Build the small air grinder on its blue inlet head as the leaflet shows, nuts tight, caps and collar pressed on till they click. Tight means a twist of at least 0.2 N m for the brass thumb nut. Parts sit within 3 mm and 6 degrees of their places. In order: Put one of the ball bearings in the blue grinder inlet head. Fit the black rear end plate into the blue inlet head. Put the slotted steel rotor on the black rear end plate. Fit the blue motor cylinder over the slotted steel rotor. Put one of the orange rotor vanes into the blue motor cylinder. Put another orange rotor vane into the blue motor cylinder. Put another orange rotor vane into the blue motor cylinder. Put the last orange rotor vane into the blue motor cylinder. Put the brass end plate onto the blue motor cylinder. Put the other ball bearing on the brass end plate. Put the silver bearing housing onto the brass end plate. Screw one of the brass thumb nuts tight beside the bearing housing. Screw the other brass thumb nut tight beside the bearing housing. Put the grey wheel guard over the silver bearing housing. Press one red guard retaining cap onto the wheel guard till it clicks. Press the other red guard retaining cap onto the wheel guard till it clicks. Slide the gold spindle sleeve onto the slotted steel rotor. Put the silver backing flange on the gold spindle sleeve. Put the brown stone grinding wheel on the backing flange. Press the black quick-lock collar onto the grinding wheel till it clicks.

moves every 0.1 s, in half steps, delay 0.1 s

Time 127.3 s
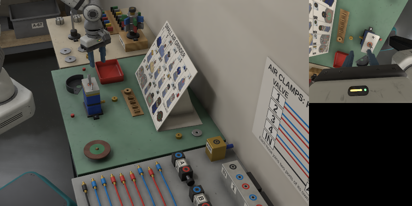C538 R443732607500600500430500429042e365620595

R550562533500432500500
R545576531500440500500
R537588524501452498500
R521596516501470498500
R510598507501486498500
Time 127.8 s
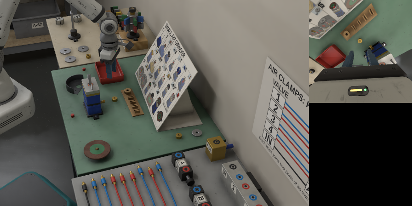C538 R454752615499600500477500403042e386628601

R504592502
R500580500
R498558499
R498536499500500500500
R500516500
